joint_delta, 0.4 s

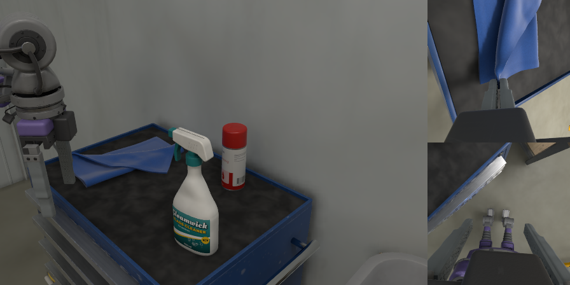R joints -27 14 57 -4 83 27, 413 26 235, 0 0 -100, 0 -100 0, 80. L joints 72 3 110 42 98 -28, 220 490 50, 47 -34 -81, 52 -64 57, 3. Torso joints 278. Camera 660 -480 581, 0 89 -45, 100 0 0

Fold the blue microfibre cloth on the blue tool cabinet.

L502524547500504499498
